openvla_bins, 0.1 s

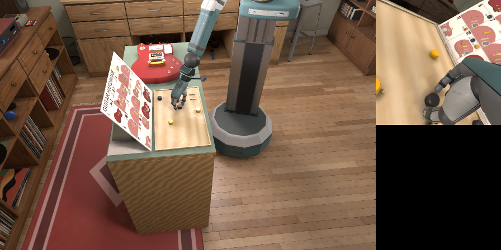R -43 -99 1272, 3 69 72, -69 53 -49, 20, tips 15 22 124, 16 72 125, 7 43 74. Base. Camera 1728, -2 -69 -72

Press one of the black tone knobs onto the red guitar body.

128 128 128 128 128 128 37 128 130 128 128 126 128 128 128 128 128 128 128
